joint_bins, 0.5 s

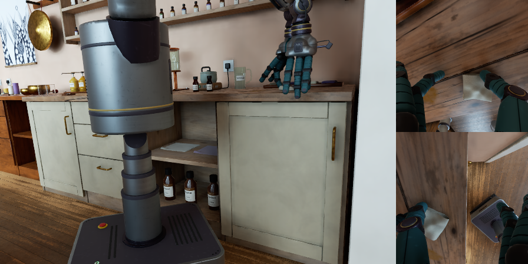R joints -29 66 -39 90 32 32 118, 761 -105 916, 8 4 -100, -71 -70 -8, 202, tips 0 -120 232, 37 165 206, 0 117 235, -37 164 207. L joints -24 72 -35 69 13 48 113, 827 96 932, 0 6 -100, 37 -93 -6, 104, tips 0 68 232, 37 -160 210, 0 -65 234, -37 -164 207. Torso joints 241. Camera -14 -1203 992, 24 95 -20, 97 -25 -5

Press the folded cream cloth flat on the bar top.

128 128 128 128 128 128 128 255 128 128 127 128 128 128 128 128 128 128 128 128 130 129 130 123 126 130 121 134 128 128 128 128 128 128 128 128 128 128 128 128 128
